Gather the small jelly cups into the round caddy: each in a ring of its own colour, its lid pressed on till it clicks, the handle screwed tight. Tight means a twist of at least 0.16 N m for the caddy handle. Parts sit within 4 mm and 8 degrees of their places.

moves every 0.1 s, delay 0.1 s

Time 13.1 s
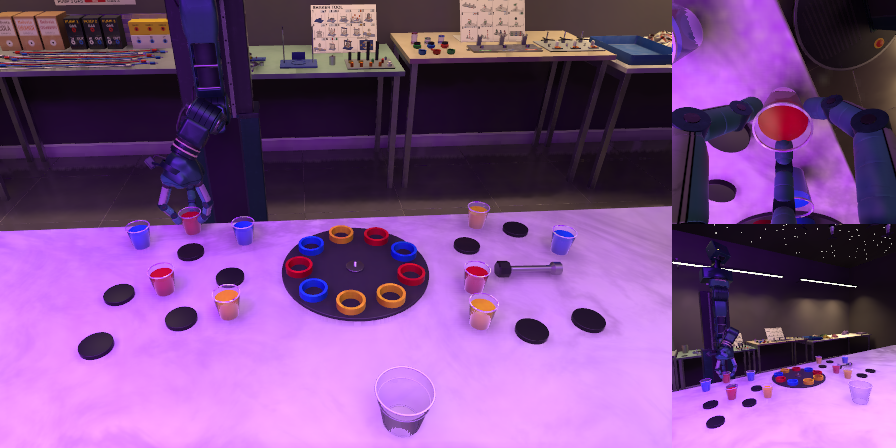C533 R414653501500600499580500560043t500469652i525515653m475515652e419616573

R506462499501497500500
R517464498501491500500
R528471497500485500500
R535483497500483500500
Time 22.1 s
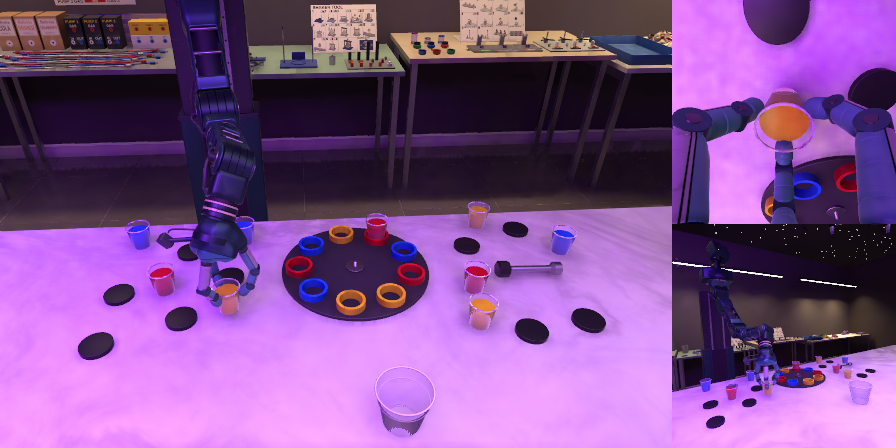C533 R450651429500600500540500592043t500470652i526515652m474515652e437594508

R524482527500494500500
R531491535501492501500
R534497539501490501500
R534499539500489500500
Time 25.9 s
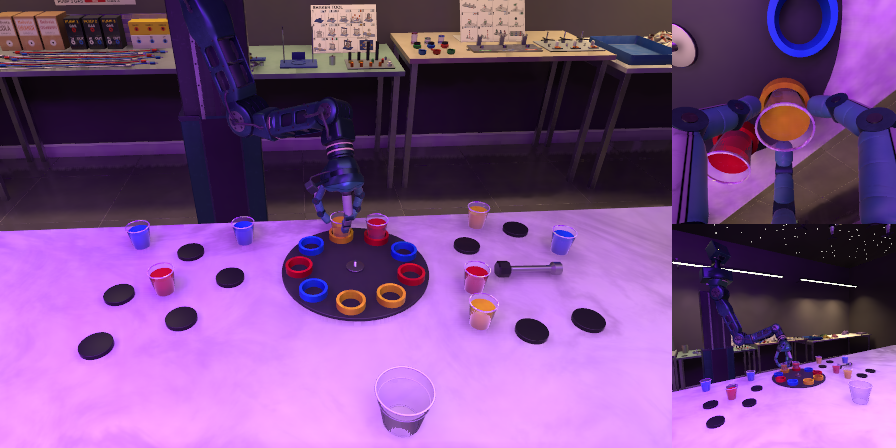C533 R505653492500600500476500597051t500466652i529517652m471517652e447610545

R490473500500502500500
R480470500500504500500t500496500m496502500
R466479499500507500500t500498500i502501500
R455490499500509500500
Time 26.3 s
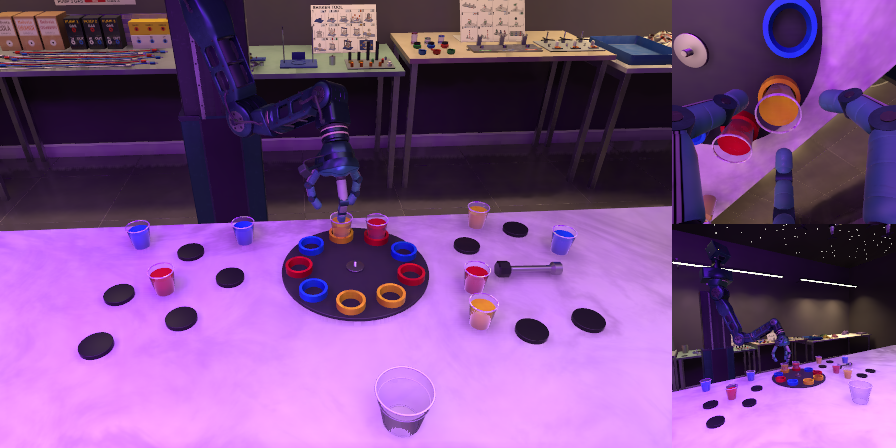C533 R499641492500600500480500598074t500455652i539522652m461523652e445611545

R450497499500510501500
R449499499500511501500
R449500499500512501500
R450500499500513500500
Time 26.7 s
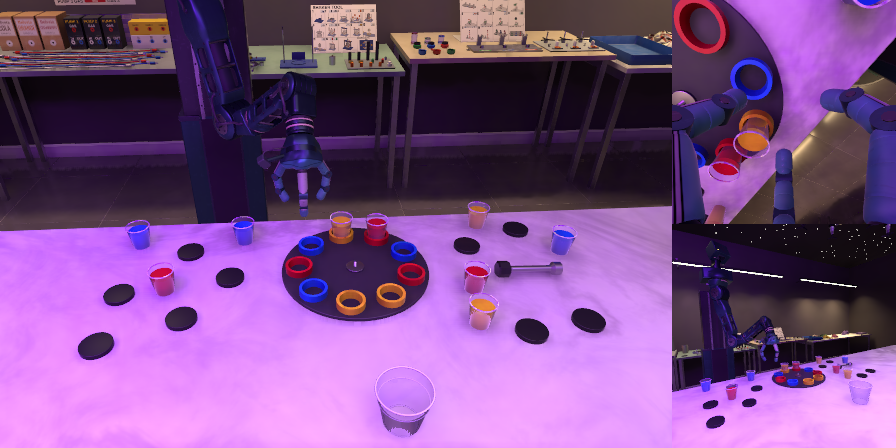C533 R477640492500600499496501600075t500454652i539523652m460523652e434614550

R450501499500514500500
R451502499500515501500
R456504499500514501500
R464507499500512501500
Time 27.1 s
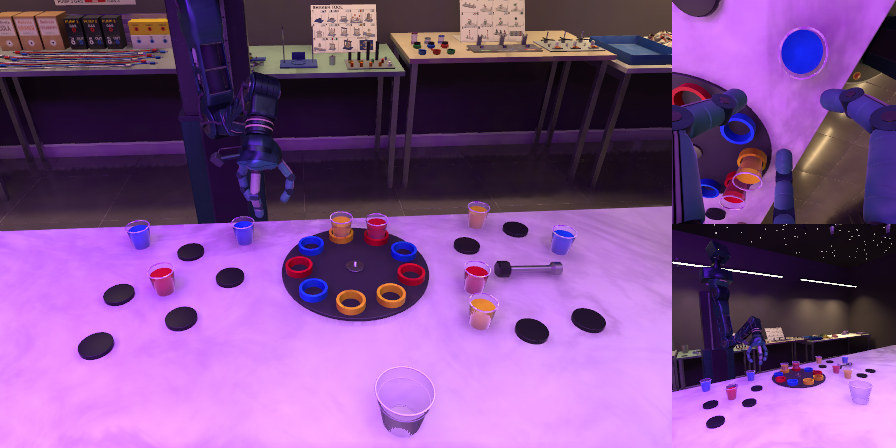C533 R458640491501600499514500599075t500454652i539523652m460523652e427616555

R477512499500507501500
R490514499500503501500
R497509500
R500503500
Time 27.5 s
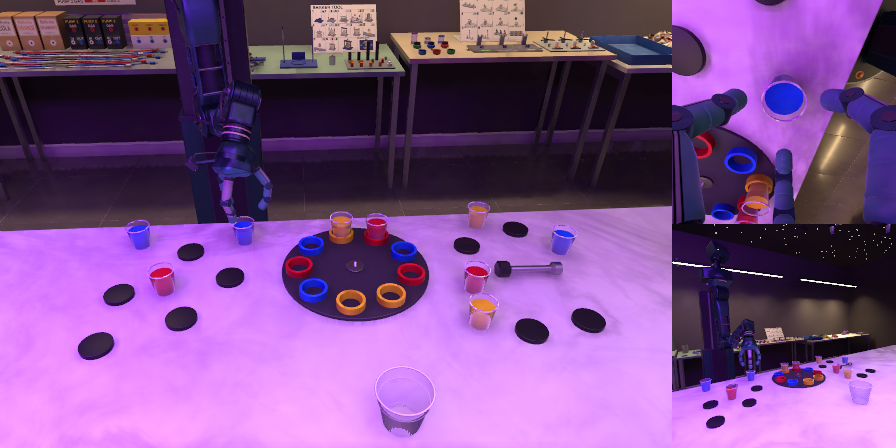C533 R447645491500600500526500597075t500454652i539523652m460523652e423616559

R500500500500500500500
R500500500
R500502500t500503500i498499500m502499500
R500511500t500505500i496498500m504498500
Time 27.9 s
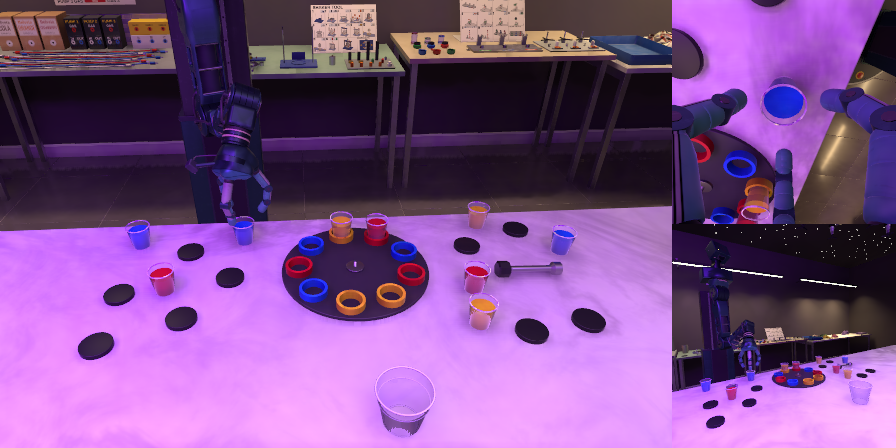C533 R447646491500600500526500596075t500454652i539523652m461523652e422616560

R500520500t500505500
R500522500t500505500i496498500m504498500
R500520500t500505500i496498500m504498500
R500512499t500505500i496498500m504498500
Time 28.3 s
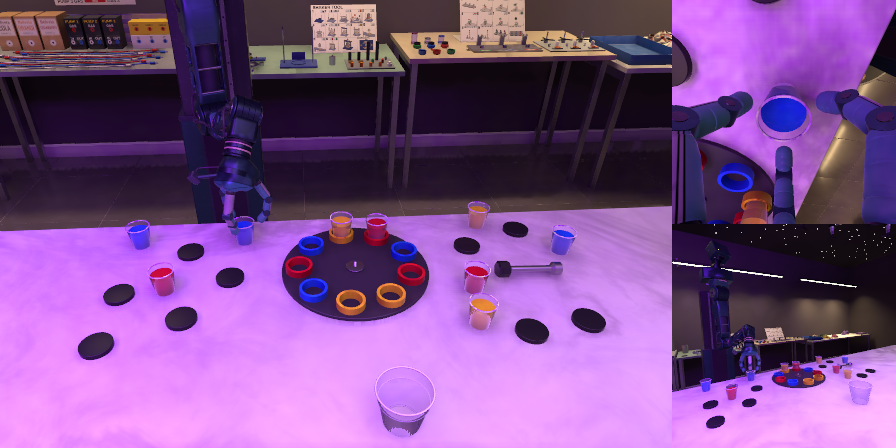C533 R447654491500600500526500596063t500461652i535520652m465520652e421616562

R500505500t500505500i496498500m504498500
R500502500t500505500i496498500m504498500
Rt500505500i496498500m504498500
Rt500505500i496498500m504498500
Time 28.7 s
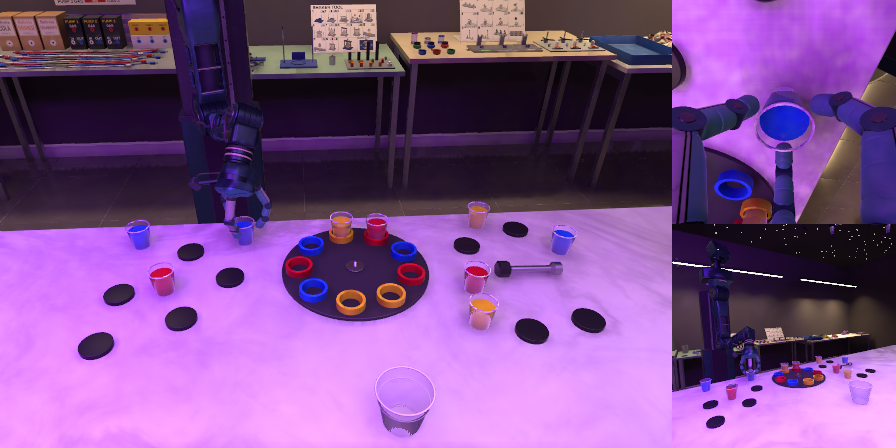C533 R447656491500600500526500597054t500466652i531518652m469518652e421616563

R500499500t500505500i496498500m504498500
Rt500505500i496498500m504498500
R500500500t500499500i499499500m504498500
Rt500503499i496498499m503498499
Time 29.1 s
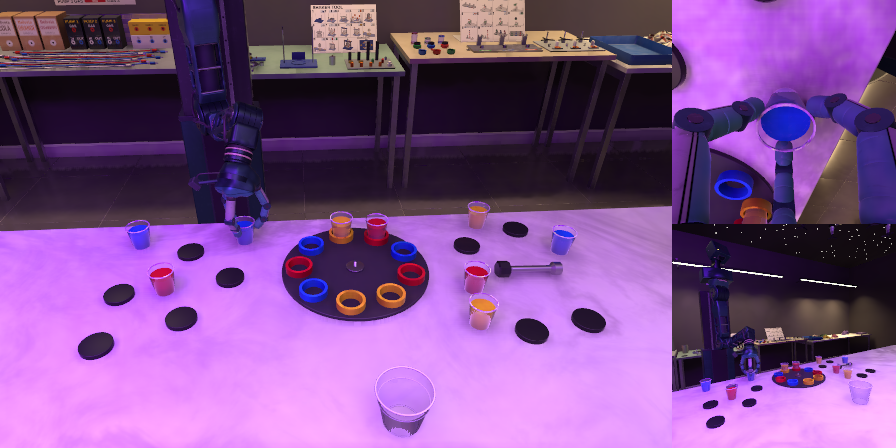C533 R447655491500600500526500596046t500471653i528516653m472516653e421616563

R500500500t500507497i491495497m508495497
Rt500512496i486492495m513493495
R500499500i486492494m513492495
R500492500
R502483500
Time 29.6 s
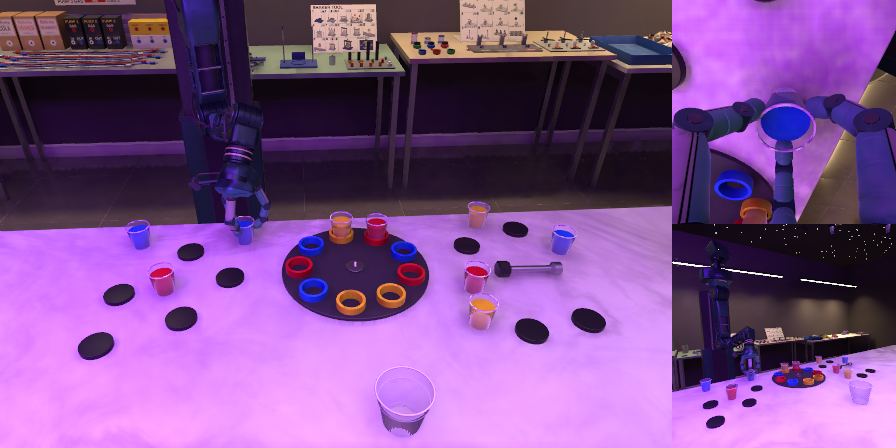C533 R447656491500600500526500596043t500472652i527515652m474515652e421616563

R512477497i487492495
R523475494
R536482490500499500500
R546491488
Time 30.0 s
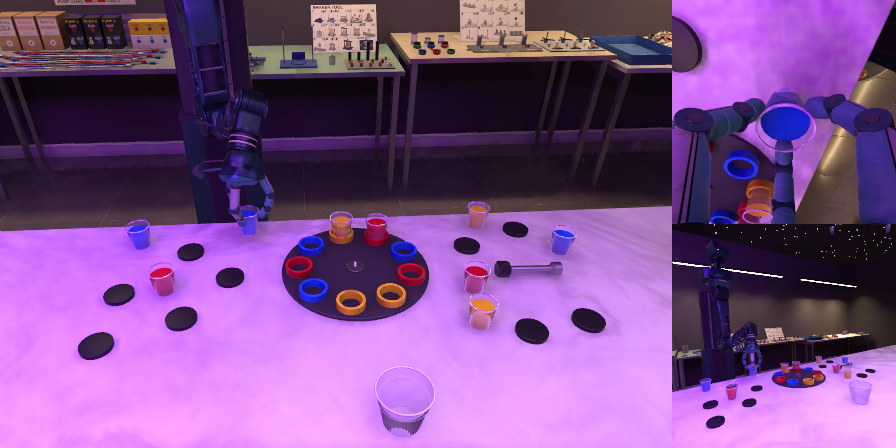C533 R454646489500600499526501597043t500472652i527515652m474515652e427616554

R550497487501500500500
R550499487501501500500
R546499488500502500500
R540499490500503499500
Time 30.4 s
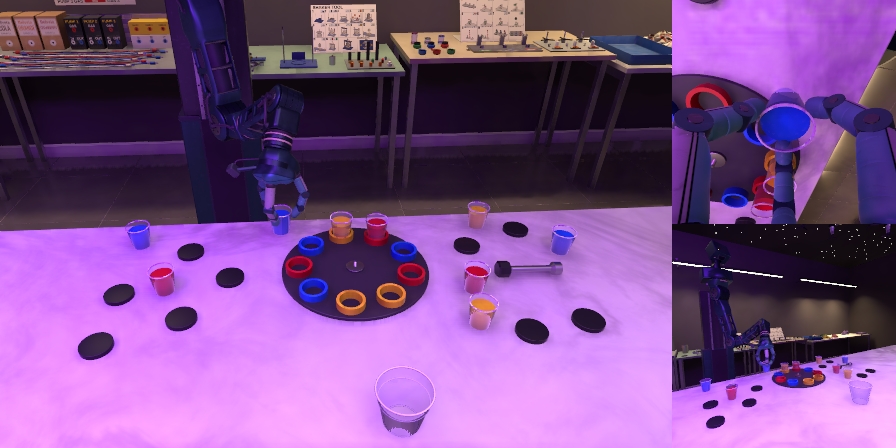C533 R473645484500600500526500597043t500472652i527515652m474515652e437613546

R530500493500502499500
R520500495
R510499497499501500500
hold
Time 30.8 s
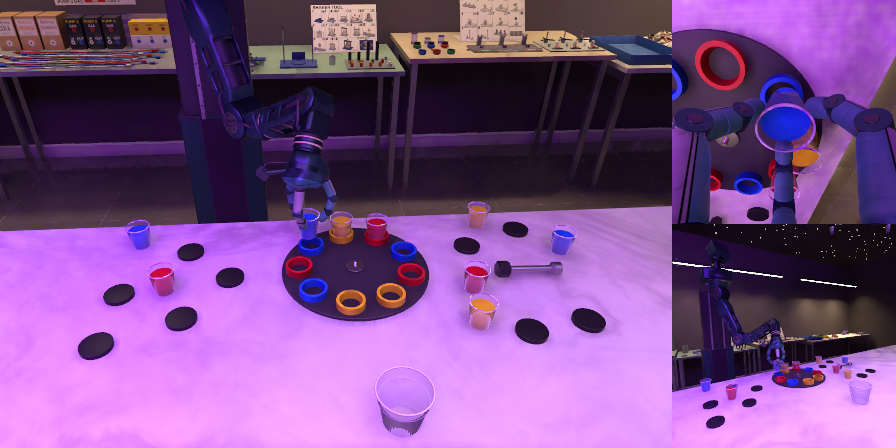C533 R487645480500600500529500596043t500472652i527515652m474515652e447609539

R500500500500500499500
R499500500
hold
hold
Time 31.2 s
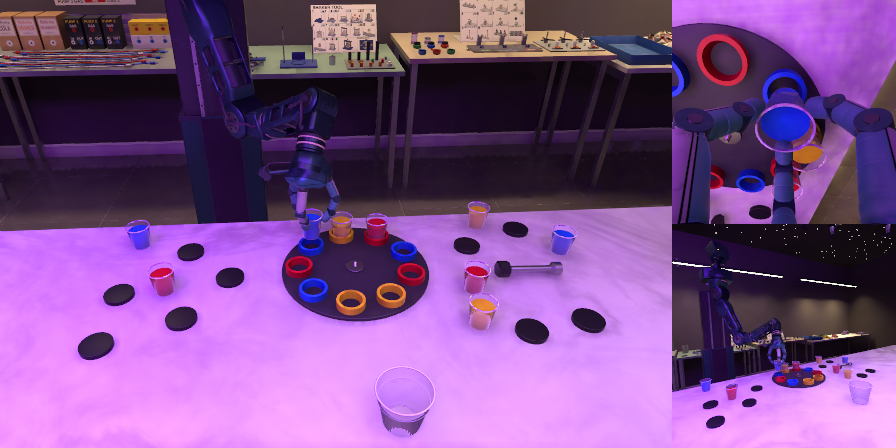C533 R487644480500600500529500596043t500472652i527515652m474515652e447609539

hold
R500510500
R501521500
R500522500
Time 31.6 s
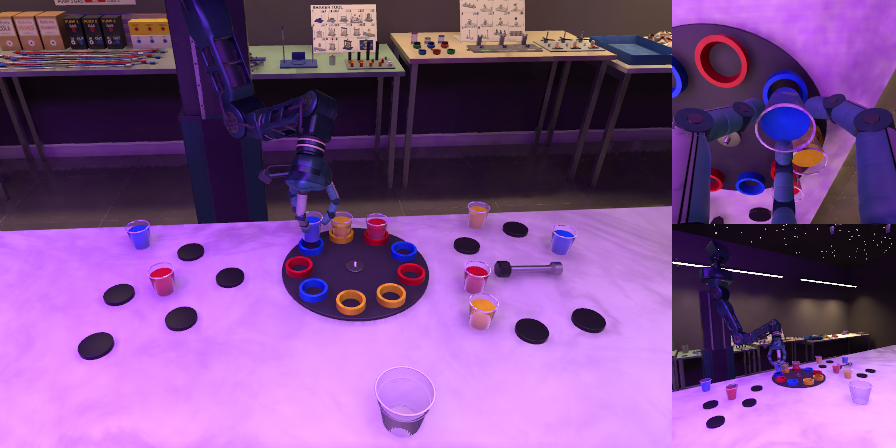C533 R487647480500600500529500596043t500472652i527515652m474515652e446609540

R500517500
R500510500
hold
hold
